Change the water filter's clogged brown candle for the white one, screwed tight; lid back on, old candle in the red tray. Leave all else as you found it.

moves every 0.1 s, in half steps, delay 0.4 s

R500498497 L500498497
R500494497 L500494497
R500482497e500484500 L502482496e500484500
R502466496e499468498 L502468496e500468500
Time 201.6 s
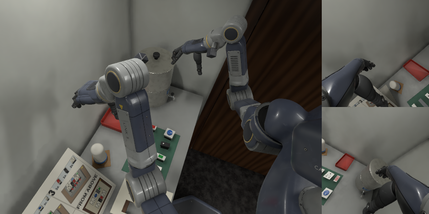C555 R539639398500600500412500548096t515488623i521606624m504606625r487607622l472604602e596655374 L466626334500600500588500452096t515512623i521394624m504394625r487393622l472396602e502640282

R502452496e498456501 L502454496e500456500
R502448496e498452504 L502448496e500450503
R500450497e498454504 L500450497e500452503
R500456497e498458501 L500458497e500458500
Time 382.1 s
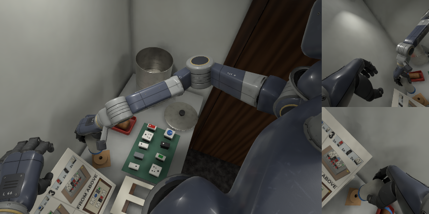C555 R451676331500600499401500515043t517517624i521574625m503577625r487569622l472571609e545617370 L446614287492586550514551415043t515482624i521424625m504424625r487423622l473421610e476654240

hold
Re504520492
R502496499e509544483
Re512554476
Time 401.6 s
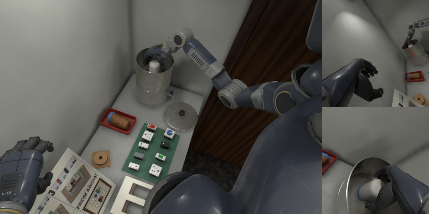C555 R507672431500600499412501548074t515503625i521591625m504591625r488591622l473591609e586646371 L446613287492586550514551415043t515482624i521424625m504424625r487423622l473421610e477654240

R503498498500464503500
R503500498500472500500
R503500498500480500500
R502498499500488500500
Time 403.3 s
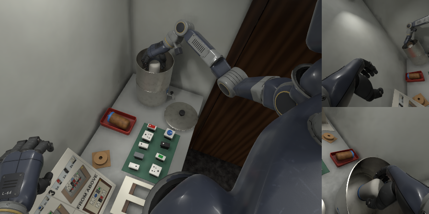C555 R508672430500600500400500497058t515509625i521580625m504583625r488583622l473582611e583638378 L446613287492586550514551415043t515482624i521424625m504424625r487423622l473421610e477654240

Rt500506500i500497500m500498500r500494500
Rt501521496i499489498m500495498r500496500
Rt503535490i499482496m500491497l500499500
Rt503539488i499480495m500489497
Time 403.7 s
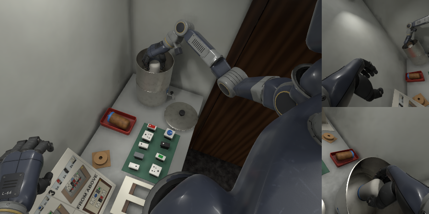C555 R508672430500600500400500497049t515513625i521576625m504577625r488577622l472590609e583638378 L446613287492586550514551415043t515482624i521424625m504424625r487423622l473421610e477654240

R502498499t503539487i499478494m500486496r500498500l500498501
Ri499477494l500497501
Rr500498500l500498501
Rm501485496
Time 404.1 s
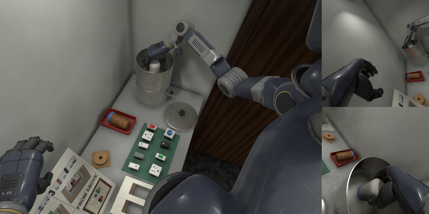C555 R508672430501600499400501497045t516516624i521575625m504577625r488571622l472590609e583638378 L447613287492586550514551415043t515482624i521424625m504424625r487423622l473421610e477654240

hold
R502498499500504500500r500495499l500501500
R502500499500512500500e509506498
R502500499500522500500
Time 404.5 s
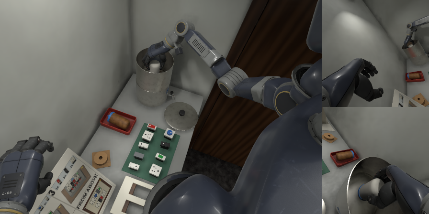C555 R509672430500600499400500497044t516517624i521575625m503577625r488570622l472587610e584638378 L447613287492586550514551415043t515482624i521424625m504424625r487423622l473421610e477654240

R502500499500532500500
R500500500500538500500
R500500500500540500500
R500500500502538499500
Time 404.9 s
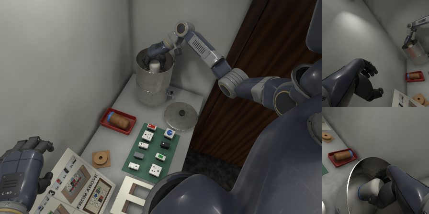C555 R508672430500600499400500503044t516517624i521575625m504577625r487568622l472587610e584639378 L447613287492586550514551415043t515482624i521424625m504424625r487423622l473421610e477654240

R498500501502538499500t501538487r500498499
R498500501500540500500
R500500500500540500500
R501500502500538500500r501496499
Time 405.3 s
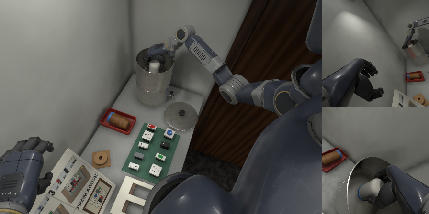C555 R508672431500600499405500531044t516517624i521575625m504577625r487568622l472587610e586643374 L447613287492586550514551415043t515482624i521424625m504424625r487423622l473421610e476654240

R501500502500538500500
R501500502500538500500
R501500502500538500500
R503500500502540499500
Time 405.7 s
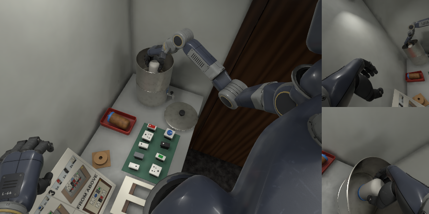C555 R508673431500600500418501558044t516517624i521575625m504576625r487568621l472587610e586647371 L446613287492586550514551415043t515482624i521424625m504424625r487423622l473421610e476654240

R503500500502540499500
R502500499500538500500
R502500499500538500500
R502500499500538500500
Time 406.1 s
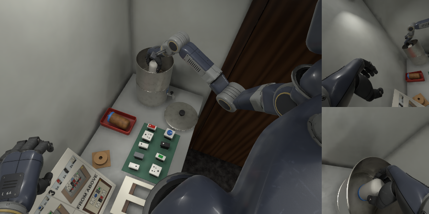C555 R507673431500600499438500579044t516517624i521575625m504576625r488568621l472587610e584648368 L446613287492586550514551415043t515482624i521424625m504424625r487423622l473421610e476654240

R502500499500538500500e481488505
R502500499500540500500
R502500499500540500500
R502500499500538500500
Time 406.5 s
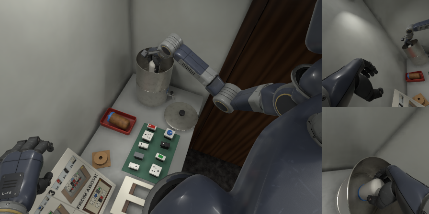C555 R507673431500600500461500592044t515517624i521575625m504577625r488568621l472587610e580648367 L446613287492586550514551415043t515482624i521424625m504424625r487423622l473421610e476654240

R502500499499538498500
R503500500499538498500
R503500500500538500500
R503500500500538500500
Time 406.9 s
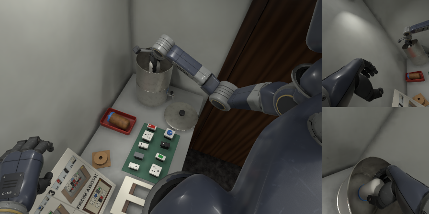C555 R507673432500600500493500600044t515517624i521575625m504577625r488568621l472587610e576646368 L446613287492586550514551415043t515482624i521424625m504424625r487423622l473421610e477654240

R503500500500540500500
R503500500500540500500
R503502500500538500500
R504502499500534500500
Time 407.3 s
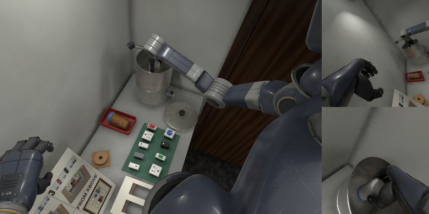C555 R507673432500600500522500598044t515517624i521575625m504577625r488568621l472587610e569643368 L446613287492586550514551415043t515482624i521424625m504424625r487423622l473421610e477654240

R504500499500526500500
R504500499499516498500
hold
R504500499500502500500
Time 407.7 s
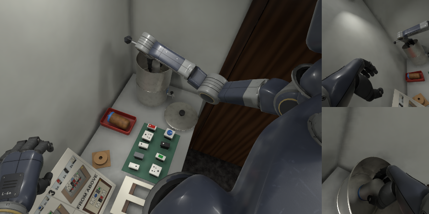C555 R508673433500600500549500587044t515517624i521575625m504577625r488568621l472587610e562638369 L446613287492586550514551415043t515482624i521424625m504424625r487423622l473421610e477654240

hold
hold
Rt500520496i499488498m501493498r500498500
Rt499500500i500499500m500499500r500499500
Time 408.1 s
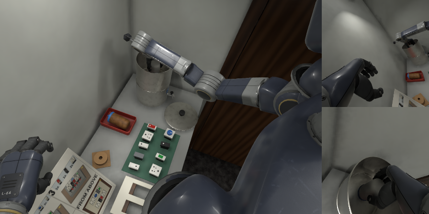C555 R508673433500600500558500581044t515517624i521575625m504577625r488568621l472587610e558634369 L446613287492586550514551415043t515482624i521424625m504424625r487423622l473421610e477654240

Rt500499500i500501500m500501500r500502500l500501500
Rt500498500i500503500m500503500r500503500l500503499
Rt500498500i500504500m500504500r500505500l500504499
Rt500492500i500508500m500507500r500512500l500508497
Rt499487500i500514500m500513500r500515501l500509496
Rt499490500i500510500m500509500r500515500l500508496
Rt500496500r500510500
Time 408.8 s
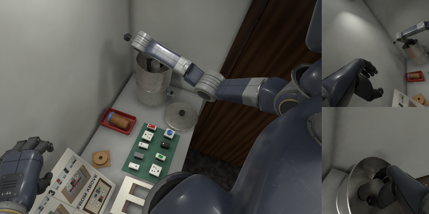C555 R508673433500600500558500581049t516514624i522577625m504578625r488570621l472588610e558634369 L446613287492586550514551415043t515482624i521424625m504424625r487423622l473421610e477654240

Rl499503499
Rl499501500
Rl500499501
Rl500496502
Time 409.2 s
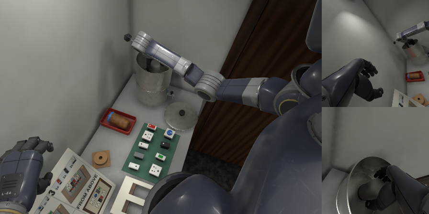C555 R508673433501600500558500581073t515503624i522590625m504590626r488586622l473596607e558634369 L446613287492586550514551415043t515482624i521424625m504424625r487423622l473421610e477654240

Rl500496502
hold
R502500499500496500500
R502500499500488500500
